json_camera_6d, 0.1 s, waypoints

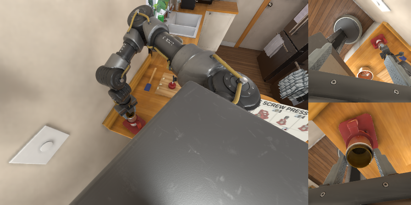R -144 65 614, 0 54 84, 68 -62 39, 57. L -253 34 116, 0 54 84, -11 -84 54, 110. Base. Head -49 57. Camera 1627, 0 -54 -84
{"right": {"position": [-0.144, 0.065, 0.614], "rotation": [-0.729, -0.577, 0.368, 0.684, -0.616, 0.391], "gripper": 0.057}, "left": {"position": [-0.253, 0.034, 0.116], "rotation": [-0.993, 0.094, -0.065, -0.114, -0.836, 0.537], "gripper": 0.110}, "base": [0.000, 0.000, 0.000], "head": [-0.850, 0.999]}

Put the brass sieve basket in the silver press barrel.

{"right": {"position": [-0.144, 0.057, 0.602], "rotation": [-0.728, -0.574, 0.373, 0.685, -0.615, 0.390], "gripper": 0.057}, "left": {"position": [-0.253, 0.034, 0.117], "rotation": [-0.993, 0.093, -0.065, -0.114, -0.836, 0.537], "gripper": 0.110}, "base": [-0.001, 0.000, -0.001], "head": [-0.848, 0.998]}
